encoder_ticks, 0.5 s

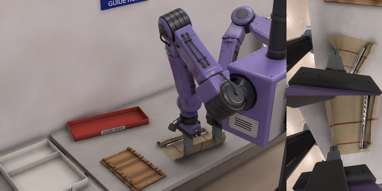R joints 108 7 52 127 -81 -59 55, 272 -14 850, 1 0 -100, 97 -23 1, 2. L joints 134 -2 24 134 -78 -18 2, 308 123 851, 0 0 -100, 97 -23 0, 2. Torso joints 782. Base. Camera -582 1209 1815, 64 -61 -46, -70 -72 -2
3282,2132,2637,3488,1130,1371,2673,2,3574,2025,2324,3574,1161,1841,2070,2,782,0,0,2048

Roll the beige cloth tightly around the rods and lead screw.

3290,2147,2644,3485,1152,1363,2650,0,3574,2060,2335,3564,1216,1802,2017,6,783,0,0,2048
